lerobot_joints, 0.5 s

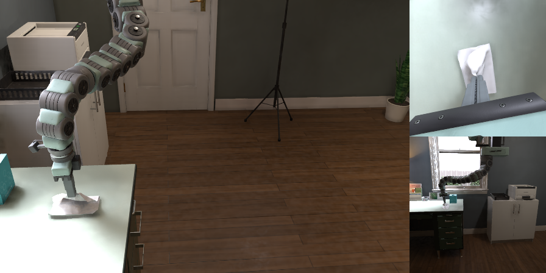R joints -26 21 25 6 19 -34 -114, 685 -123 822, -11 0 -99, -99 -9 11, 2. Torso joints 302. Base. Camera 1656 231 1565, -87 6 -49, 5 100 2
{"j1.pos": -26.4, "j2.pos": 20.7, "j3.pos": 25.3, "j4.pos": 6.0, "j5.pos": 19.3, "j6.pos": -33.5, "j7.pos": -114.2, "grip.pos": 1, "t1.pos": 301.7, "forward.pos": 0.0, "left.pos": 0.0, "turn_left.pos": 0.0}

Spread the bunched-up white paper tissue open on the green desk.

{"j1.pos": -26.2, "j2.pos": 20.7, "j3.pos": 25.2, "j4.pos": 5.9, "j5.pos": 19.2, "j6.pos": -33.5, "j7.pos": -114.2, "grip.pos": 0, "t1.pos": 301.7, "forward.pos": -0.1, "left.pos": 0.1, "turn_left.pos": 0.0}
